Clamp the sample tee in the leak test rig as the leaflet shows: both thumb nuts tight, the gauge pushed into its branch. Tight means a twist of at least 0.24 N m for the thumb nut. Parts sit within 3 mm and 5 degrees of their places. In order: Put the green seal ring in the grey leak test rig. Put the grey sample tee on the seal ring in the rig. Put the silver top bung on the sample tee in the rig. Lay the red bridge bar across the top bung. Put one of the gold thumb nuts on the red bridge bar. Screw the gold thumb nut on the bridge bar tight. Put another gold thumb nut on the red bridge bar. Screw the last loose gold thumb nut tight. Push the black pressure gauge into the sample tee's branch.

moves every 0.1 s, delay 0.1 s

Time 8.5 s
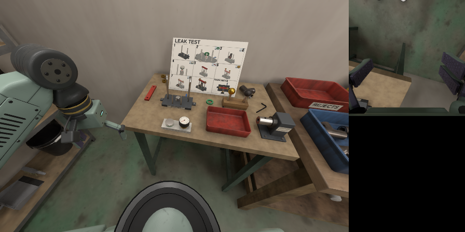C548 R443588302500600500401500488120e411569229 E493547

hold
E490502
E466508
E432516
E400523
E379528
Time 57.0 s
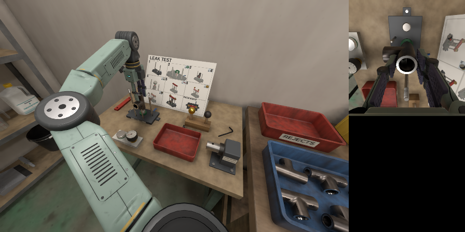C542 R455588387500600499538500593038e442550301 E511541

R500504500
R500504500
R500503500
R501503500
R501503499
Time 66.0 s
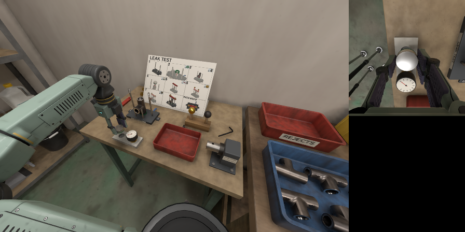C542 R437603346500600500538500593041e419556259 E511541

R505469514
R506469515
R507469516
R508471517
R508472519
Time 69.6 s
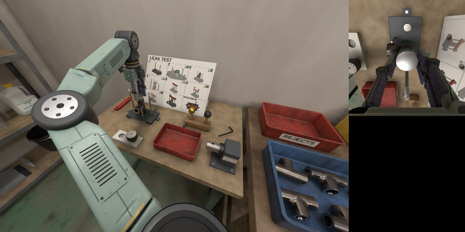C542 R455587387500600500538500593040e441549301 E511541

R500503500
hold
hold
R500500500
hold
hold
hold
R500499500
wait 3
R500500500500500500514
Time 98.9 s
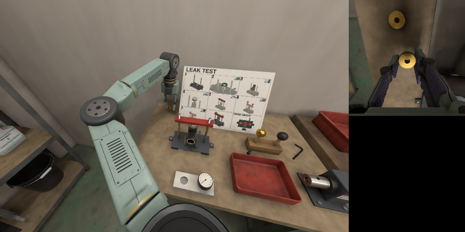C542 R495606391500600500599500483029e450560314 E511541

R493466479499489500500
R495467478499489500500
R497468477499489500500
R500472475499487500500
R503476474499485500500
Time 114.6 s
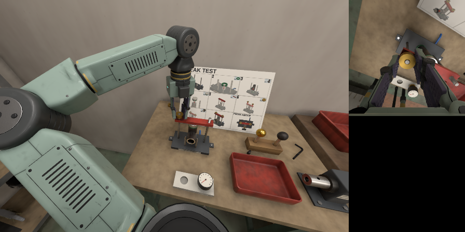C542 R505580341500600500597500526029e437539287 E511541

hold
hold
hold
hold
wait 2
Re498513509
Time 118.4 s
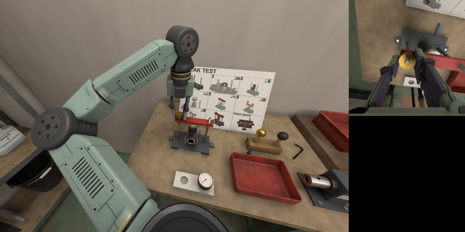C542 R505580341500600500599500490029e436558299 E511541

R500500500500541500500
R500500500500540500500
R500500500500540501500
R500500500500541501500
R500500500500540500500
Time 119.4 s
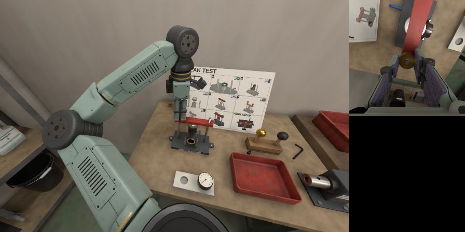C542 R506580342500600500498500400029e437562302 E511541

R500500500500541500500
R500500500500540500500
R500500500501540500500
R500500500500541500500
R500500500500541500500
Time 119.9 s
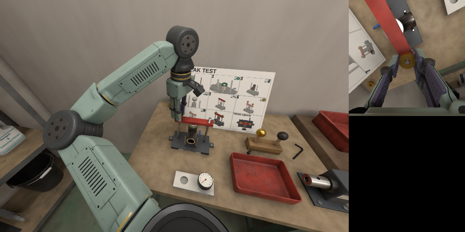C542 R506580342500600500431500428029e437562302 E511541

R500500500501541500500
R500500500501541500500
R500500500500541500500
R500500500500541500500
R500500499500540500500
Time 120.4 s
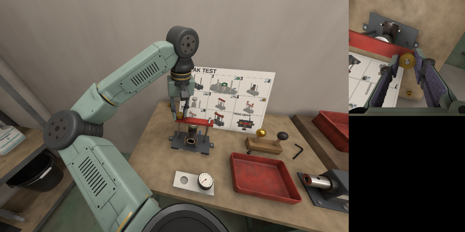C542 R506580342500600501400500502029e437562302 E511541

R500500500500541500500
R500500500500541500500
R500500500500531500500
R500500500500516500500
hold
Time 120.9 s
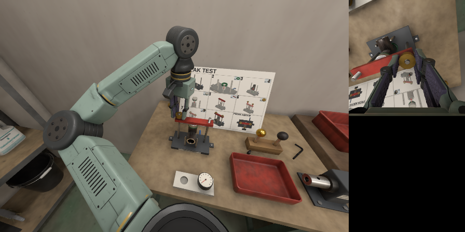C542 R506580341501600500417500556029e437562302 E511541

hold
R500500500500500500516
hold
hold
hold
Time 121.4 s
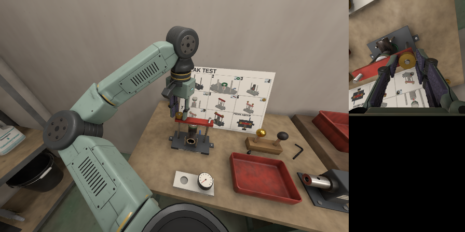C542 R506580341500600500418500558040e437562302 E511541

hold
hold
hold
R500500500500487500500
R500500500500463500500
R499500500500445500500
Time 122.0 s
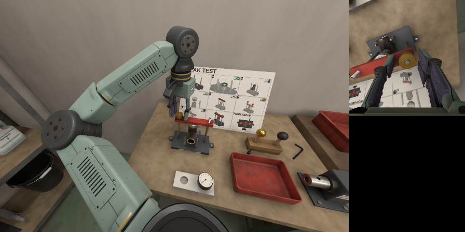C542 R506580341500600500411500545045e437561301 E511541

R499500500500440500500
R500500500500439499500
R500499499500438499500
R500499499500439500500
R500500500500439500500
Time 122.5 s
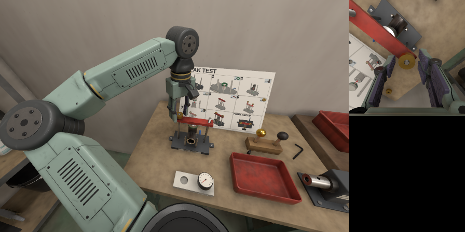C542 R506580341500600500419500441045e435549293 E511541

R500500500500500500500
hold
hold
hold
hold
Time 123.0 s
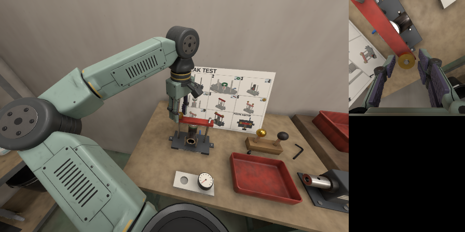C542 R506580341500600500426500432045e435547291 E511541

hold
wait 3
Re500513509
Re500527518
Re502533522
Re504529519
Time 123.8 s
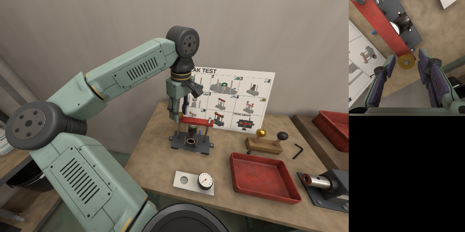C542 R506580341500600500426500432045e435556297 E511541

hold
Re502507505
hold
hold
hold
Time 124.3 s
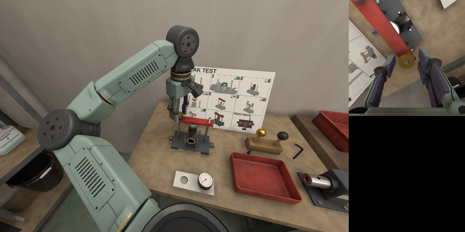C542 R506580341500600500426500432045e436560300 E511541

R500500500500489500500
R500500500500466500500
R500500500500447500500
R500500500500440500500
R499500500500440499500
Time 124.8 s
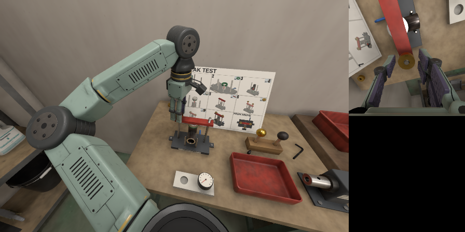C542 R506580341499600500462500407045e436555297 E511541

R499500501500438499500
R500499500500439500500
R500500500500500500500
hold
hold
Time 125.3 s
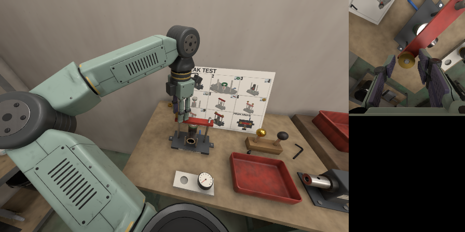C542 R505580341499600500539500408045e436544291 E511541

hold
hold
hold
hold
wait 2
Re500513509
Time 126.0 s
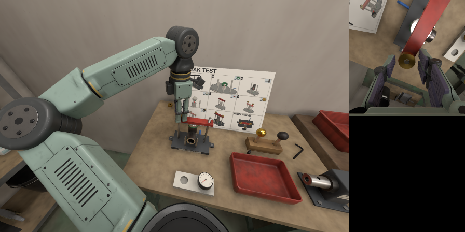C542 R505580341500600500528500404045e435547292 E511541

Re500527518
Re502534522
Re503528518
Re503518512
hold
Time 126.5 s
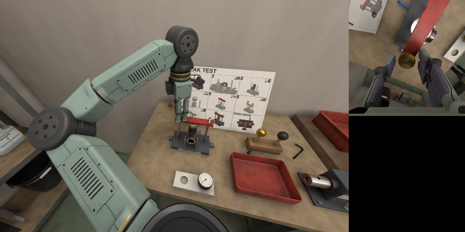C542 R505580341500600500527500404045e436558299 E511541

hold
R500500500500497500500
R500500500500477500500
R500500500500454500500
R501500500500445500500
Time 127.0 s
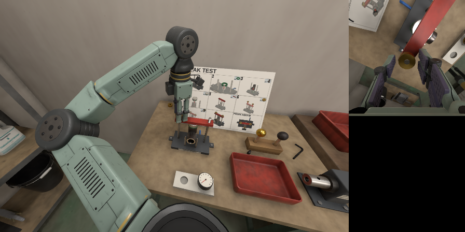C542 R505580341500600500540500408045e436558299 E511541

R500500500500461500500
R500500500500484500500
hold
hold
hold
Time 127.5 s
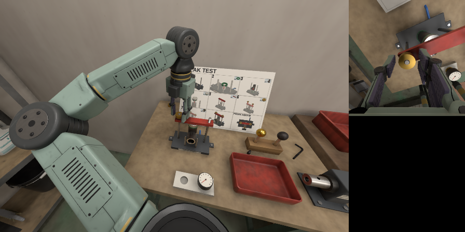C542 R506580341500600500582500442045e435551295 E511541

R500500500500500500460
R500500500500500500460
R500500500500500500460
R500500500500500500460
hold
hold
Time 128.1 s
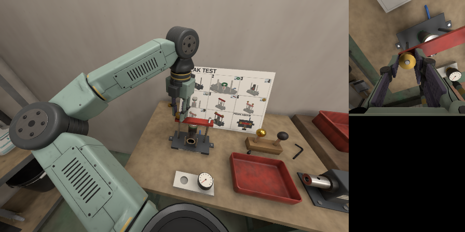C542 R505580341500600500582500442030e435551295 E511541

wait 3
R500500500
hold
hold
R500500500500508499500
R500500500500523500500
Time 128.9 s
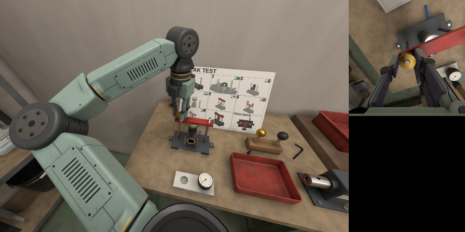C542 R505580341500600500582500442029e435551295 E511541

R501500500500536500500
R500500501500540500500
R500500501500540500500
R500500501500541500500
R500500500500541500500
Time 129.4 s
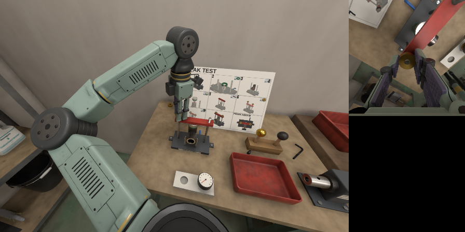C542 R505580342500600500536500407029e436559299 E511541

R500500500500540500500
R500500500500541500500
R500500500500541500500
R500500500500541500500
R500500500500541500500
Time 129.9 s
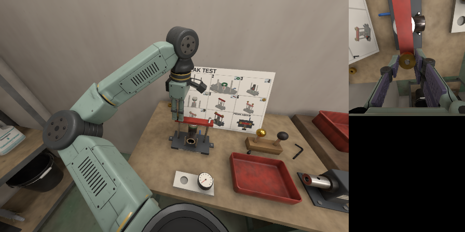C542 R506580342500600500462500407029e437562302 E511541

R500500500500541500500
R500500500500540501500
R500500500500541501500
R499500500500541500500
R499500500500541500500
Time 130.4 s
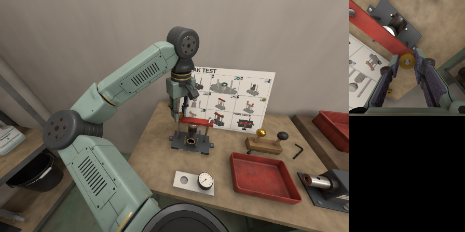C542 R506580342500600500409500457029e437562302 E511541

R500500500500541501500
R500500500500541501500
R500500500500541500500
R500500500500541500500
R500500500500533501500
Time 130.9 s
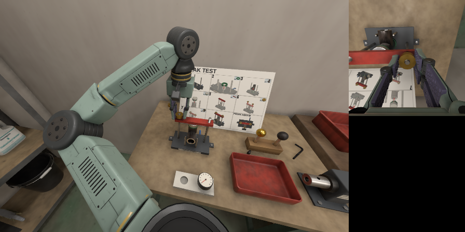C542 R506580342500600500405500531029e437562302 E511541

R500500500500518500500
hold
hold
R500500500500500500516
hold
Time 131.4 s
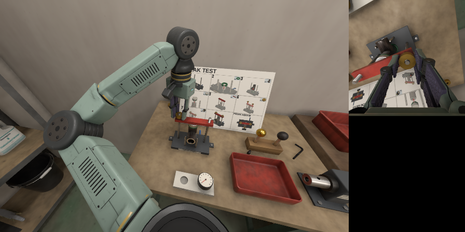C542 R506580341500600500418500558029e437562302 E511541

hold
hold
hold
hold
hold
R500500500500489500500
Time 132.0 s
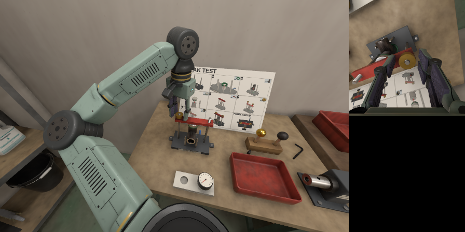C542 R506580341500600500418500558045e437562302 E511541

R500500500500465500500
R499500500500446500500
R499500499500439500500
R500500500500438499500
R500499500500440499500
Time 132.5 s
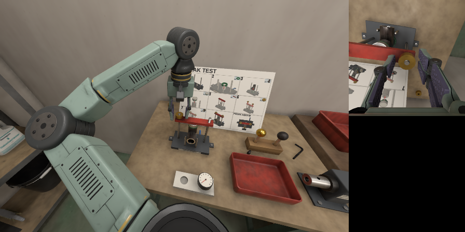C542 R506581341499600500400499495045e436555297 E511541

R499499500500439500500
R500500500500439500500
R500500500500500500500
hold
hold
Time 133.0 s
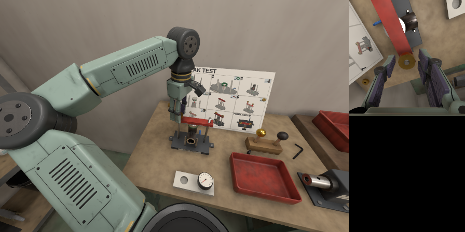C542 R506580341499600500434499425045e436545291 E511541

hold
hold
hold
hold
hold
Re500507505
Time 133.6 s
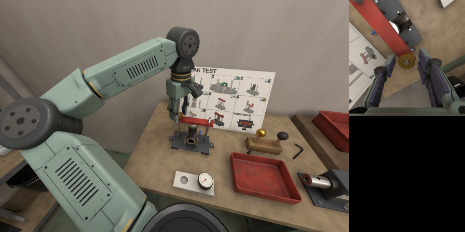C542 R506580341499600500425500434045e435547292 E511541

Re500520513
Re501530519
Re503531520
Re504523516
hold
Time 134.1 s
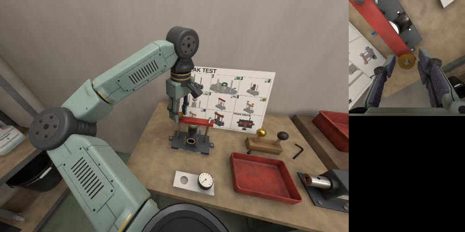C542 R506580341500600500425500434045e436557298 E511541

hold
hold
R500500500500489500500
R500500500500465500500
R500500500500447500500
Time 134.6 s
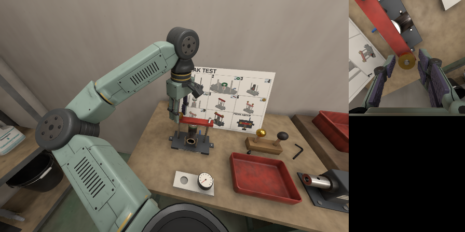C542 R506581341499600500434500425045e436559300 E511541

R500500500500439500500
R500500500500439499500
R499499500500440499500
R500499500500440500500
R500500500500500500500
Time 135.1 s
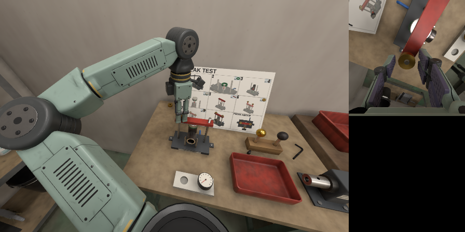C542 R505580341500600499537499407045e436546291 E511541

hold
hold
hold
hold
hold
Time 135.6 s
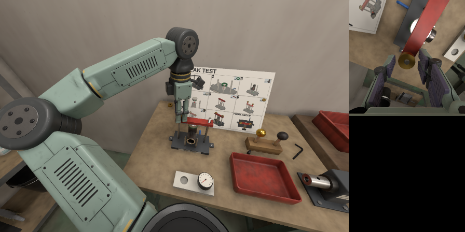C542 R505580341500600499526500404045e435547292 E511541

hold
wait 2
Re500513509
Re500526517
Re502532521
Re504530520
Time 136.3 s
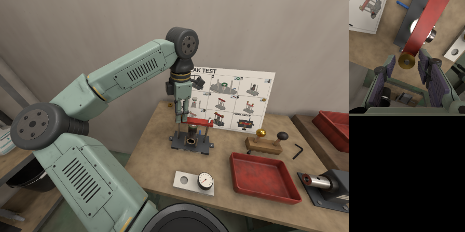C542 R505580341500600499526499404045e436555297 E511541

Re504521514
hold
hold
hold
R500500500500493500500
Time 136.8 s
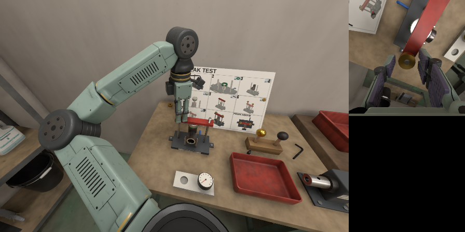C542 R505580341500600500526500404045e436561301 E511541

R500500500500475500500
R500500500500460500500
R500500500500454500500
R500500500500461500500
R500500500500479500500
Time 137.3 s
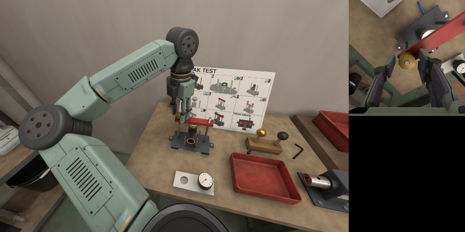C542 R506580341500600499574500433045e435554296 E511541

hold
hold
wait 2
R501500500500500500460
R501500500500500500460
R500500500500500500460
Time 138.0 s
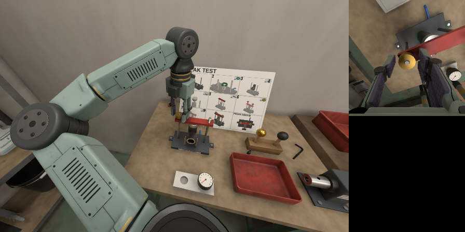C542 R506580341500600499581500442045e435552295 E511541

R500500500500500500460
hold
hold
R500500499
hold
